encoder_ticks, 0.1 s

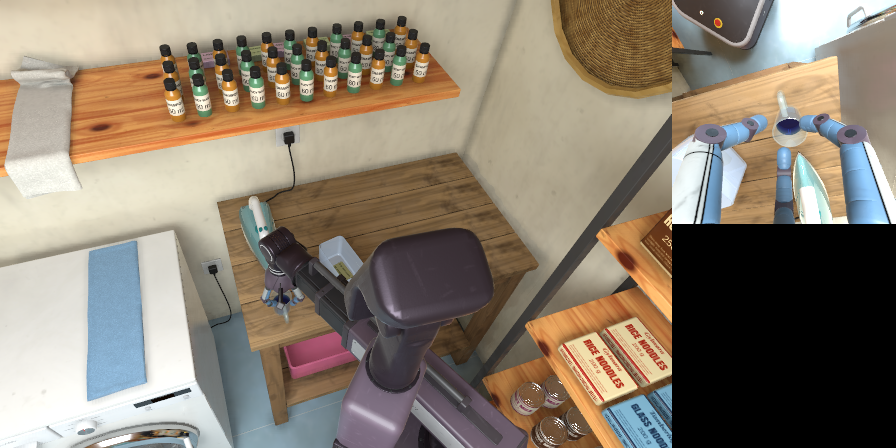R joints -70 74 56 -1 -90 -20, 250 534 134, 1 0 -100, 0 100 0, 43, tips 0 -30 146, 25 14 147, -25 15 146. Torso joints 740. Camera -288 156 1250, 59 25 -77, 44 -90 4
1255,74,56,2042,1024,1817,43,0,-30,146,25,14,147,-25,15,146,740

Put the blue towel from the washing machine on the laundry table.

1185,79,60,2049,1027,2041,44,0,-30,147,26,15,147,-26,15,147,740
